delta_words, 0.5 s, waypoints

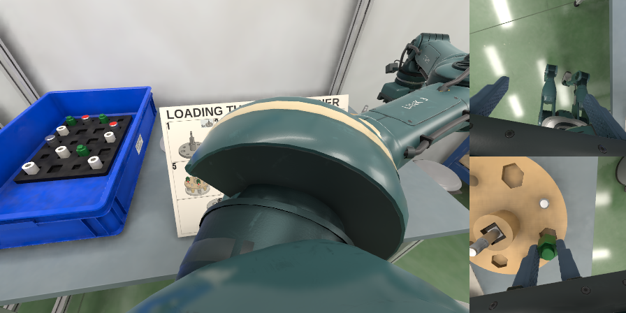R 471 348 549, 2 100 1, 96 -2 26, 26. L -376 68 -194, 0 100 0, 31 0 95, 110. Base. Head -72 42. Camera 475, 0 67 74, 100 0 0

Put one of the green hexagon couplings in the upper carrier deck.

R right 1 down 9 away 6 tipleft 1 close 26 L right 0 B500500500 E501500
